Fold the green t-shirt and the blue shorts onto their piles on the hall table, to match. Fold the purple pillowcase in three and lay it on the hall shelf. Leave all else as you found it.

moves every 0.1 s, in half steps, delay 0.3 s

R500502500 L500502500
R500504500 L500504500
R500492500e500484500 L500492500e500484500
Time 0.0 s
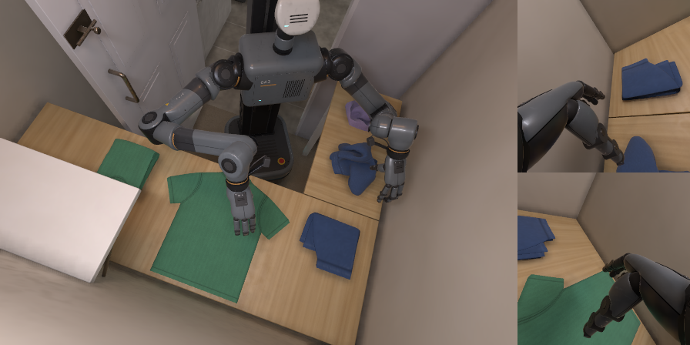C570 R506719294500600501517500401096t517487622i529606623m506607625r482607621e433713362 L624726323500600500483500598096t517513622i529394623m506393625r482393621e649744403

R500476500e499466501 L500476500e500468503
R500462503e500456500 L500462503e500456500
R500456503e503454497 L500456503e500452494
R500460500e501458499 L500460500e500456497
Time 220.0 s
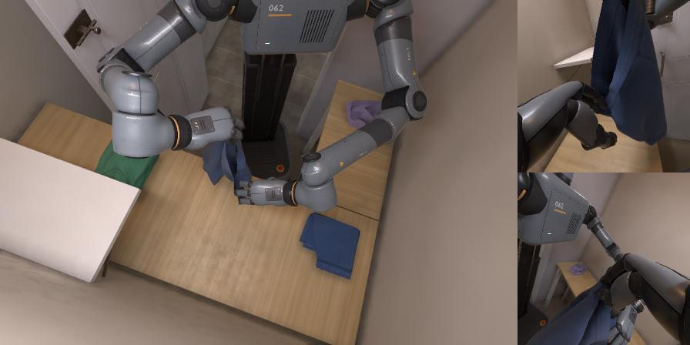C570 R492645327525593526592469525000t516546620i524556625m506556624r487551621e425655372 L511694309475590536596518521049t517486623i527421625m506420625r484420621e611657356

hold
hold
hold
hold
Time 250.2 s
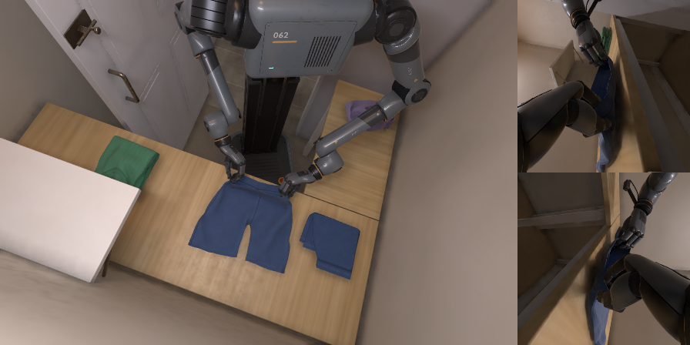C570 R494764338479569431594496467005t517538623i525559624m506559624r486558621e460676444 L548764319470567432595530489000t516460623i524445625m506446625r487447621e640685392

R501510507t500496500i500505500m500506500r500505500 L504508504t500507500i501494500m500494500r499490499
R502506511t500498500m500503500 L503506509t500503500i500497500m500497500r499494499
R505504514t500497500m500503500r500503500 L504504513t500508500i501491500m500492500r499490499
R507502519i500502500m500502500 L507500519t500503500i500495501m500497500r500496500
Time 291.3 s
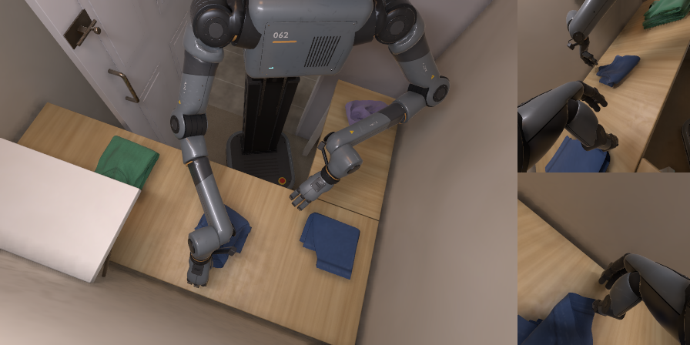C570 R474757252505599514472515405033t517522624i526572625m506572625r485572621e463690354 L558737315498600502576501565059t517491624i527416625m506415625r484415621e647676384

R474486530493486501500t500498500i500501500m500502500r500501500
R469490537493486501500
R466492543494486500500i500501500r500502500
R466492546494486500500i500501500r500501500
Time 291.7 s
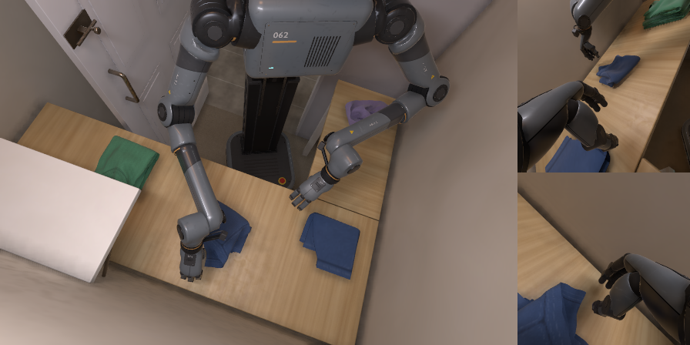C570 R469750257502600508484508402036t517521624i526573625m506573625r485573621e453690364 L558737315498600502576501565059t517491624i527416625m506415625r484415621e647676384

R468492544494488500500t500499500i500501500m500501500r500501500
R472496543494490500500
R476500539497490500500
R482502528497492500500
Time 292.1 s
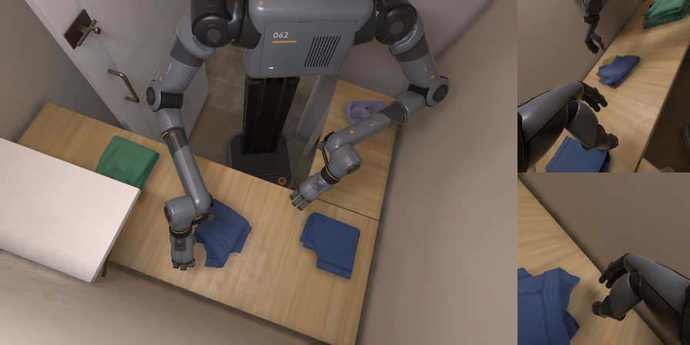C570 R461747267501600502494503400038t517519624i526574625m506574625r485575621e443689376 L558737315498600502576501565059t517491624i527416625m506415625r484415621e647676384

R490504518
hold
R499508501
hold
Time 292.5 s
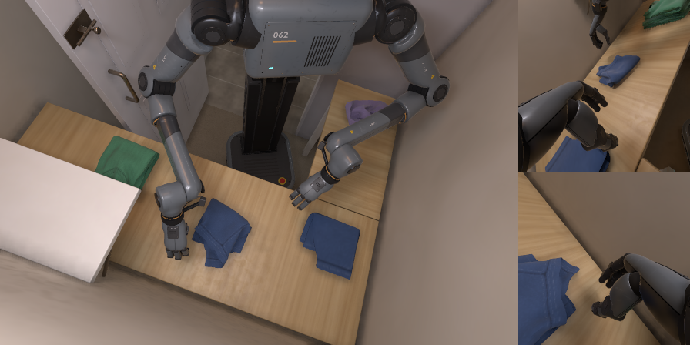C570 R456745274501600499501499400039t517519624i526574625m506575625r485575621e437685386 L558737315498600502576501565059t517491624i527416625m506415625r484415621e647676384

hold
R501508501500502500500
R504510504500506500500
R510514507499514501500
R513518507499520501500t500501500m500499500r500499500
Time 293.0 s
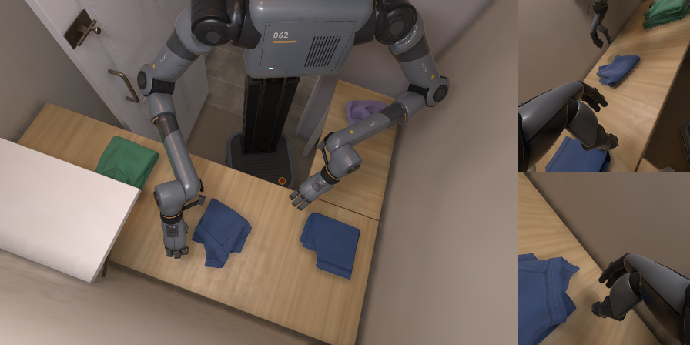C570 R456745275501600499500499400039t517519624i526574625m506575625r485575621e437686386 L558737315498600502576501565059t517491624i527416625m506415625r484415621e647676384

R517522509499524501500
R518524510498528504500i500499500
R519526512498530504500
R519528512498532504500t500501500m500499500r500499500
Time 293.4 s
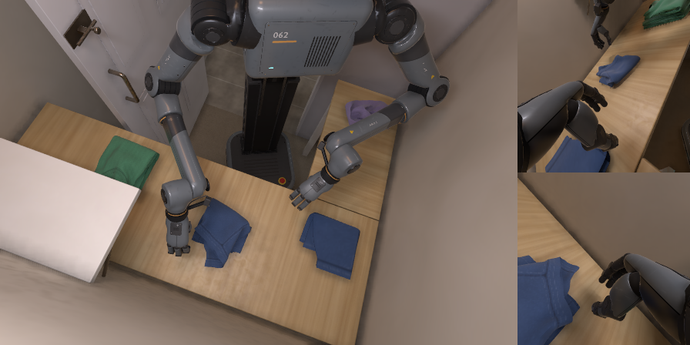C570 R458746276501600499488499401039t517519624i526574625m506575625r485574621e441689388 L558737315498600502576501565059t517491624i527416625m506415625r484415621e647676384

R519530512498532504500i500499500
R522530512498532504500i500498500
R521530511500532503500i500499500m500499500e542516498
R520530509500530503500i500499500r500499500
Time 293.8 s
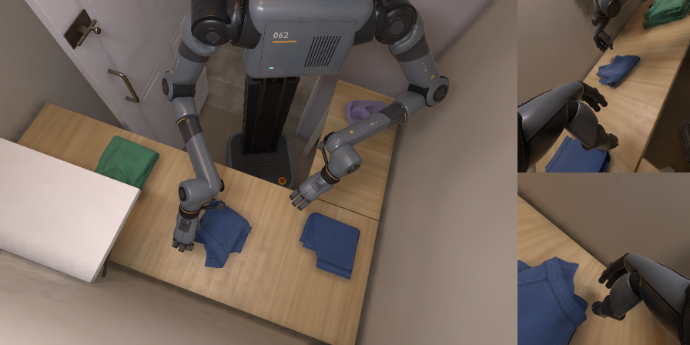C570 R462750279497600498465497406037t517520624i526574625m506574625r485574621e451695390 L558737315498600502576501565059t517491624i527416625m506415625r484415621e647676384

R517528509498524504500t500501500
R515528508500520503500
R510528505499514501500
R507526502499510501500
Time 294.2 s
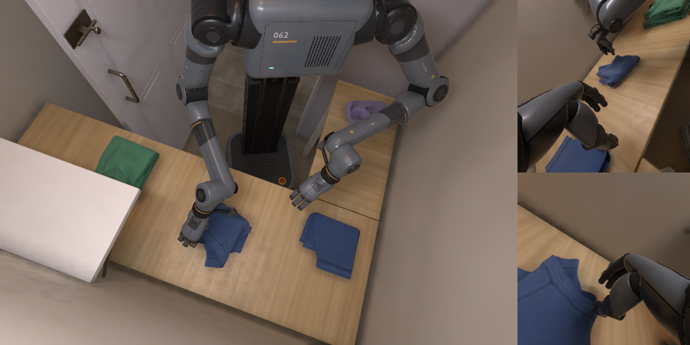C570 R467756281494600498443495418035t517521624i526572625m506573625r485573621e463700390 L558737315498600502576501565059t517491624i527416625m506415625r484415621e647676384

R504528502
R501528501
R499528501
R500528500
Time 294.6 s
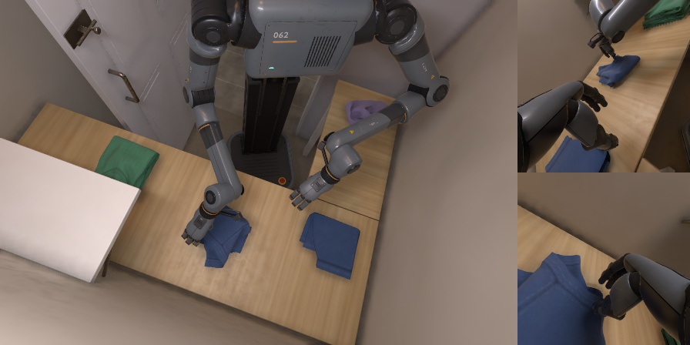C570 R469760282493600498436494423035t517521624i526572625m506573625r485572621e467700389 L558737315498600502576501565059t517491624i527416625m506415625r484415621e647676384

R500528500
R500526500
R500522500
R500516500t500502500i500498500m500498500r500498500
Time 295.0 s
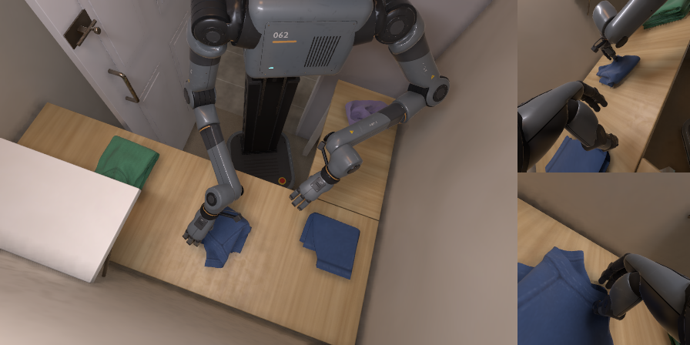C570 R469765282493600498437494423035t517521624i526572625m506573625r485572621e468701388 L558737315498600502576501565059t517491624i527416625m506415625r484415621e647676384

R501512501t500504499i500497499m500498499r501493500
R501510504t500502500i500497500m500497500r500498500
R503508506t500503500i500498500m500499500r500496500
R503508506t501510498i500494499m500497499r500497500
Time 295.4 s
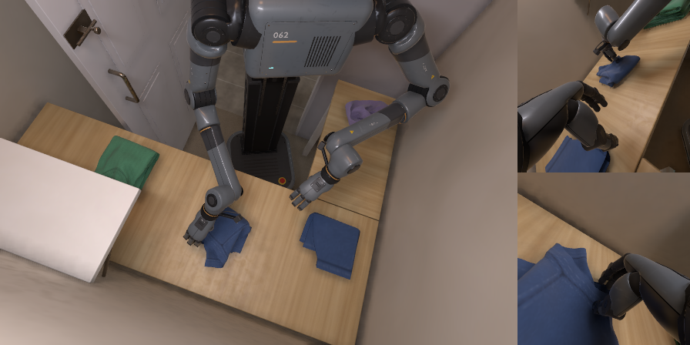C570 R469767282493600498437494423032t517522623i526570625m506571625r485570621e468701388 L558737315498600502576501565059t517491624i527416625m506415625r484415621e647676384

Rt502518495i499489497m500494498r500495500
R503508503499500501500
R503508503t501513496i499492498m500495499r500497500
R503508506m500496499r500497500
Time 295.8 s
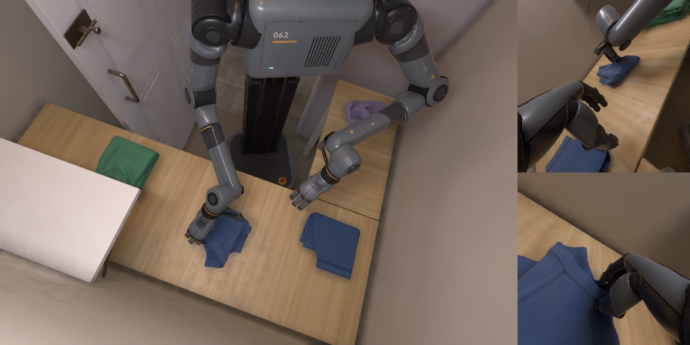C570 R469767283493600498437494423021t517529622i525565624m506568624r486566621e468701388 L558737315498600502576501565059t517491624i527416625m506415625r484415621e647676384

Rt500506499i500496500m500496500
R503508503499500501500t500504500i500497500m500496500r500497500
R503508503t500504499i500496499m500496500r500496500
R504508504t500505498i500495498m500496499r500496500
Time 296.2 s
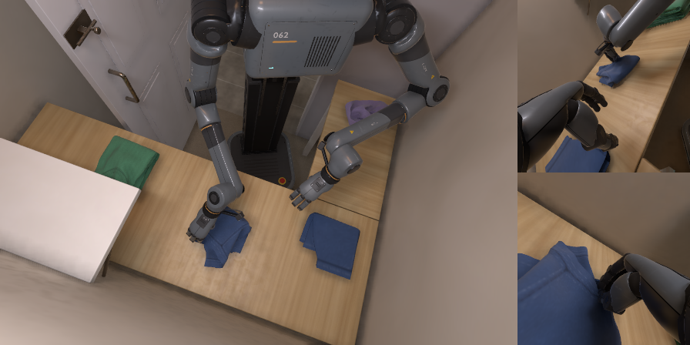C570 R470767284493600497437493423000t518544618i524556622m506562623r486562621e468701389 L558737315498600502576501565059t517491624i527416625m506415625r484415621e647676384

R504508504t501506498i500494498m500496499r500496500
R503508503
R503508503499500501500r500498500
R503508503t501506498i499493498m500498500r500498500
